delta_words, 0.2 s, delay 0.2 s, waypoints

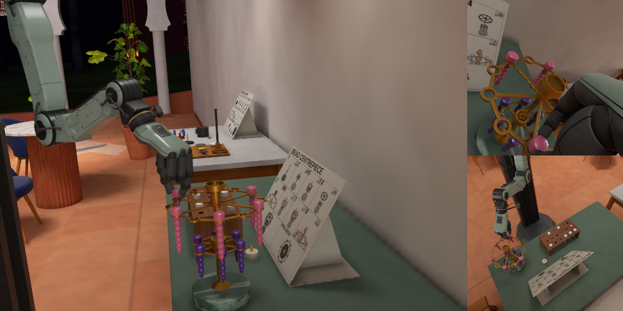R -154 323 1032, 2 100 -1, 82 -2 -57, 8, tips 20 37 148, 21 74 149, 8 53 78, -13 51 69. Camera 594, -1 23 97, 100 5 0

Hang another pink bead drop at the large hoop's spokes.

R left 1 down 6 tipaway 0 close 8t500504499i500496499m500500500r500500500
